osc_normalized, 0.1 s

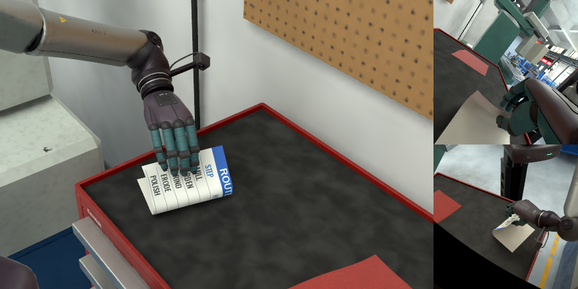R 464 -233 74, -42 -24 -87, -77 -41 49, 15, tips 15 30 124, 21 61 125, 4 59 125, -13 60 122, -28 62 109. Camera -317 -375 720, 79 9 -60, 12 -99 1

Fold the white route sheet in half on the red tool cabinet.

[-0.005, -0.001, -0.004, -0.004, 0.010, 0.000, 0.86, 0.000, 0.008, 0.000, 0.000, -0.008, 0.000, 0.000, -0.013, 0.000, 0.000, -0.016, 0.000, 0.000, -0.013, 0.000]
